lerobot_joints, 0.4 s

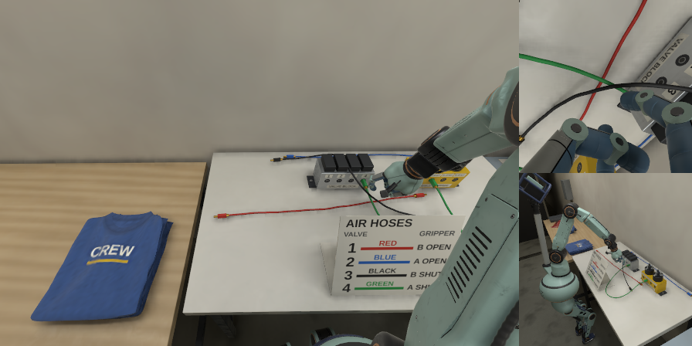R joints 41 17 117 30 29 -59, 382 -284 116, 29 -4 -96, 95 -10 29, 38, tips 0 29 102, 22 13 147, -23 13 147. Torso joints 281. Base. Camera 49 193 670, 66 -15 -74, -22 -98 0
{"j1.pos": 40.7, "j2.pos": 17.2, "j3.pos": 117.1, "j4.pos": 30.0, "j5.pos": 28.7, "j6.pos": -59.0, "grip.pos": 27, "thumb_x.pos": 0.0, "thumb_y.pos": 28.8, "thumb_z.pos": 102.5, "index_x.pos": 22.4, "index_y.pos": 12.9, "index_z.pos": 146.9, "middle_x.pos": -22.8, "middle_y.pos": 12.8, "middle_z.pos": 146.7, "t1.pos": 280.9, "forward.pos": 0.0, "left.pos": 0.0, "turn_left.pos": 0.0}

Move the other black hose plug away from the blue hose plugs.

{"j1.pos": 40.8, "j2.pos": 17.2, "j3.pos": 117.1, "j4.pos": 30.1, "j5.pos": 28.8, "j6.pos": -59.2, "grip.pos": 27, "thumb_x.pos": 0.0, "thumb_y.pos": 28.7, "thumb_z.pos": 102.5, "index_x.pos": 22.6, "index_y.pos": 12.9, "index_z.pos": 146.9, "middle_x.pos": -22.2, "middle_y.pos": 12.6, "middle_z.pos": 146.8, "t1.pos": 280.9, "forward.pos": 3.9, "left.pos": 24.7, "turn_left.pos": 0.0}
